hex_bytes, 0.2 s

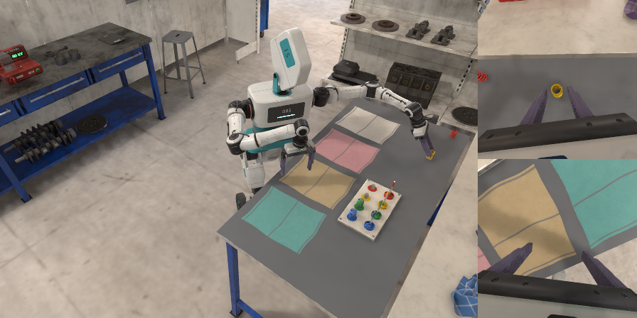R 253 1131 1150, 0 100 0, -97 0 -26, 128. L 981 1165 1311, 49 82 -29, -50 0 -86, 52. Base. Camera 2052, -2 67 74, 100 2 0

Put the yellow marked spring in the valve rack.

8008008008008008000008027F88CE8017F8801A03800800800
